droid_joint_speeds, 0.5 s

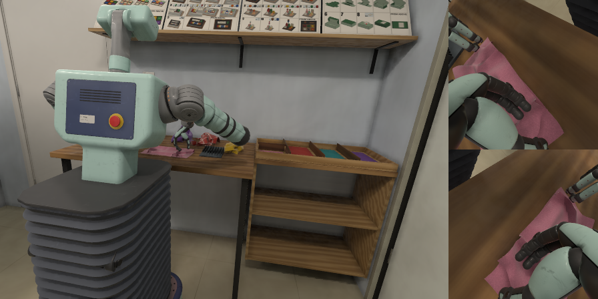R joints 55 46 -41 122 110 -112 21, 399 -115 850, 0 -31 -95, 3 95 -31, 35, tips 12 16 104, 18 63 105, 3 63 105. L joints 56 43 -41 119 110 -113 19, 406 102 851, 1 31 -95, 2 95 31, 35, tips 13 -16 105, 18 -63 105, 3 -63 105. Torso joints 188. Base. Camera -650 -471 1158, 95 13 -27, 15 -99 6

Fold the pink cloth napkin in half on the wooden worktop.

[-0.10, -0.07, -0.04, -0.05, -0.14, -0.02, -0.06, 0.57, 0.000, 0.000, 0.000, 0.000, 0.000, 0.000, 0.000, 0.000, 0.000, -0.09, -0.08, -0.03, -0.07, -0.13, -0.04, -0.04, 0.56, 0.000, 0.000, 0.000, 0.000, 0.000, 0.000, 0.000, 0.000, 0.000, 0.000, 0.000, 0.000, 0.000]
